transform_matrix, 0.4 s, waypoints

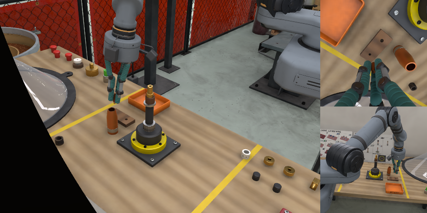R 563 355 76, 11 10 -99, -94 33 -7, 10. Base. Camera 55 963 558, 42 -73 -55, -85 -52 4
matrix: -0.318 -0.942 0.112 0.563 -0.939 0.329 0.101 0.355 -0.132 -0.073 -0.989 0.076; gripper: 0.010
base: 0.000 0.000 0.000

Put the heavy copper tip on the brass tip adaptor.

matrix: 0.323 -0.918 0.229 0.527 -0.929 -0.262 0.262 0.369 -0.181 -0.297 -0.938 0.134; gripper: 0.000
